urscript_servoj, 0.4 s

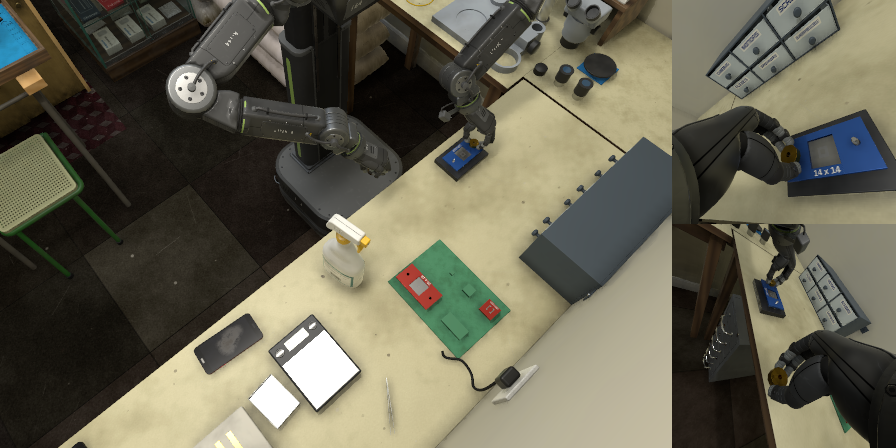R joints 34 79 -65 129 56 -36 11, 379 -232 909, 0 0 -100, 71 71 0, 18, tips 12 23 104, 20 54 105, 5 53 105, -9 36 47, -18 35 43. L joints 88 14 -126 104 44 -76 131, 481 49 869, 0 0 -100, -93 -37 0, 21, tips 13 -21 105, 20 -55 106, 6 -55 106, -9 -34 56, -18 -33 50. Torso joints 787. Base. Camera 783 -713 1903, -32 29 -90, 67 75 0
servoj([0.5969, 1.3859, -1.1413, 2.2503, 0.9801, -0.6304, 0.1873]) # right
rq_move(198) # right
set_thumb([0.012, 0.023, 0.104]) # right
set_index([0.020, 0.054, 0.105]) # right
set_middle([0.005, 0.053, 0.105]) # right
set_ring([-0.009, 0.036, 0.047]) # right
set_little([-0.018, 0.035, 0.043]) # right
servoj([1.5360, 0.2420, -2.2066, 1.8068, 0.7659, -1.3268, 2.2831]) # left
rq_move(189) # left
set_thumb([0.013, -0.021, 0.105]) # left
set_index([0.020, -0.055, 0.106]) # left
set_middle([0.006, -0.055, 0.106]) # left
set_ring([-0.009, -0.034, 0.056]) # left
set_little([-0.018, -0.033, 0.050]) # left
set_torso([0.787])
set_base([0.000, 0.000, 0.0000])

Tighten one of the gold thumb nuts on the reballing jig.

servoj([0.5911, 1.3807, -1.1449, 2.2438, 0.9702, -0.6249, 0.1892]) # right
rq_move(246) # right
set_thumb([0.013, 0.034, 0.101]) # right
set_index([0.019, 0.047, 0.103]) # right
set_middle([0.005, 0.049, 0.104]) # right
set_little([-0.018, 0.034, 0.044]) # right
servoj([1.5566, 0.2744, -2.2473, 1.8394, 0.6815, -1.2198, 2.1845]) # left
rq_move(244) # left
set_thumb([0.014, -0.034, 0.102]) # left
set_index([0.019, -0.048, 0.104]) # left
set_middle([0.005, -0.048, 0.103]) # left
set_ring([-0.009, -0.034, 0.053]) # left
set_little([-0.017, -0.033, 0.048]) # left
set_torso([0.791])
set_base([0.000, 0.000, 0.0001])
